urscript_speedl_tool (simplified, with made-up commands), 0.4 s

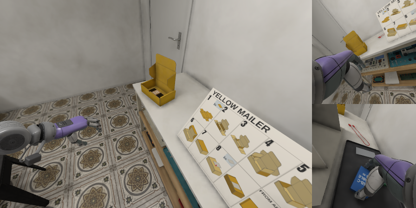R 537 532 159, -8 100 -3, 2 4 100, 79, tips 16 2 125, 21 96 126, 4 96 125, -13 96 122. L -266 424 277, 16 97 20, -61 26 -75, 56, tips 15 -12 125, 21 -82 125, 4 -83 126, -13 -82 122. Base. Camera 1314, 0 66 75, 100 0 0

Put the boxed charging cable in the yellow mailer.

right: speedl(in_tool([0.009, -0.002, -0.108, 0.00, 0.00, 0.00]), a=5)
right: rq_move(84)
right: set_thumb([0.000, 0.000, 0.000])
right: set_index([0.000, 0.000, 0.000])
right: set_middle([0.000, 0.000, 0.000])
right: set_ring([0.000, 0.000, 0.000])
left: speedl(in_tool([0.000, 0.000, 0.000, 0.00, 0.00, 0.00]), a=5)
left: rq_move(106)
left: set_thumb([0.000, 0.000, 0.000])
left: set_index([0.000, 0.000, 0.000])
left: set_middle([0.000, 0.000, 0.000])
left: set_ring([0.000, 0.000, 0.000])
set_base([0.000, 0.000, 0.000])
